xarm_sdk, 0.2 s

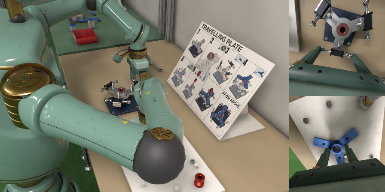R 369 -237 26, 0 0 -100, 100 -8 0, 47. L 455 68 74, 0 0 -100, 4 100 0, 99. Base. Camera 107 -796 640, 33 76 -56, 92 -40 0
right.set_servo_cartesian([369.2, -236.8, 25.7, 180.0, 0.1, 85.2])
right.set_gripper_position(363)
left.set_servo_cartesian([455.4, 67.8, 73.6, 179.7, -0.2, 178.0])
left.set_gripper_position(765)
base.move(0.0, 0.0, 0.0)

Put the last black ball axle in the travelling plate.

right.set_servo_cartesian([369.5, -236.8, 21.2, 179.9, 0.0, 85.2])
left.set_servo_cartesian([454.9, 67.4, 72.1, 179.8, -0.2, 178.0])
left.set_gripper_position(737)
base.move(0.0, -0.1, 0.0)
